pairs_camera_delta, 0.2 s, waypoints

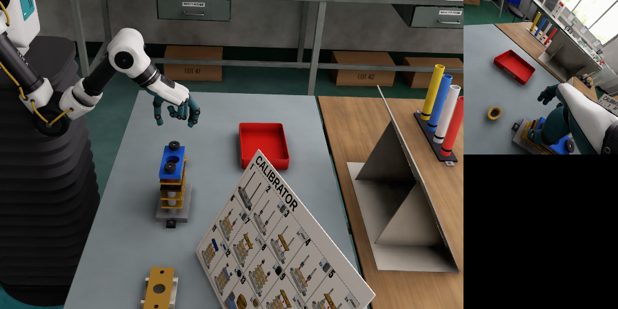R -146 -88 1282, -2 80 59, 100 -1 6, 63, tips 15 8 124, 24 86 126, 6 86 126, -10 40 66, -21 39 59. Base. Camera 1683, 3 -81 -58

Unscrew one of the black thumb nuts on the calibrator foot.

position x=+1 y=+12 z=-15 rotation rx=-0.7 ry=+8.3 rz=+6.4 grip=+1 thumb thumb_x=+0 thumb_y=+0 thumb_z=+0 index index_x=+0 index_y=+0 index_z=+0 middle middle_x=+0 middle_y=+1 middle_z=+0 ring ring_x=+0 ring_y=+0 ring_z=+0 little little_x=+0 little_y=+0 little_z=+0 | base forward=+0 left=+0 turn_left=+0.0
